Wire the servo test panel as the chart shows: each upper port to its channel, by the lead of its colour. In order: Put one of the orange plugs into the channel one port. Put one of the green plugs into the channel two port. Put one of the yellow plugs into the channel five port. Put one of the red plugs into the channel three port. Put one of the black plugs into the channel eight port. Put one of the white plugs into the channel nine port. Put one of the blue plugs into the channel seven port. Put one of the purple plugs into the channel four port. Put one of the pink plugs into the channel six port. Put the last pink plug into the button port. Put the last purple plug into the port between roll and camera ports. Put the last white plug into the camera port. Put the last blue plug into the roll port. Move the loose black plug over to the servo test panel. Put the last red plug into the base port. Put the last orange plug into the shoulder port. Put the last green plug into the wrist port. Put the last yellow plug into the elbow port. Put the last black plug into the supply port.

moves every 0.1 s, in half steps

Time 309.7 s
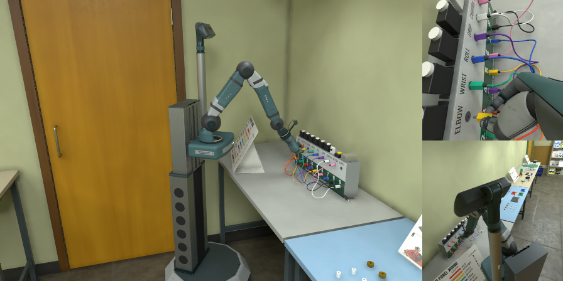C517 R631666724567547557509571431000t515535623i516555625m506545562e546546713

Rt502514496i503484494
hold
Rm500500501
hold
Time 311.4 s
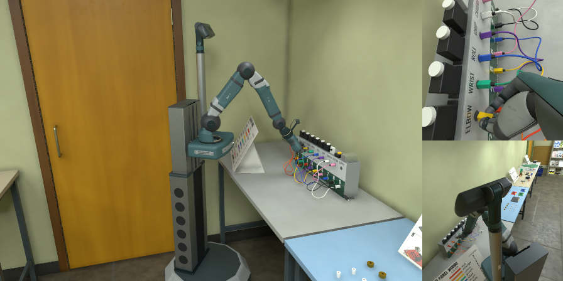C517 R634665726568546557508573432001t516535623i516555625m506546562e547547713

R516496509t506535482i508466479
R518496511t506534483
R517498507t504533483
R519500505
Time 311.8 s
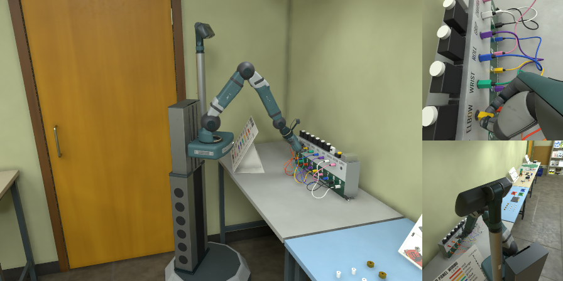C517 R635665726568546558508573432000t516536623i516555625m506546562e547547713

R519502503
R519502503
R515502505
R511498506
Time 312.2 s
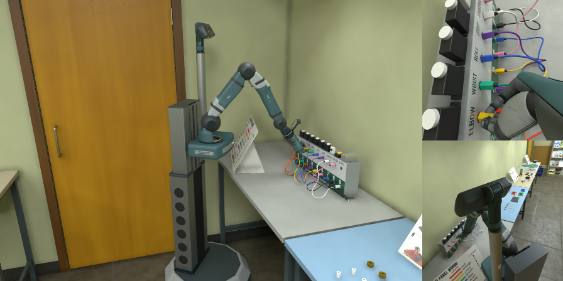C517 R636665726568546557509573432000t514536623i516555625m506546562e548548713

hold
hold
R509500505t504524490i505474487
R506502501500500498500t501507498i501492497
Rt500499500i500501500
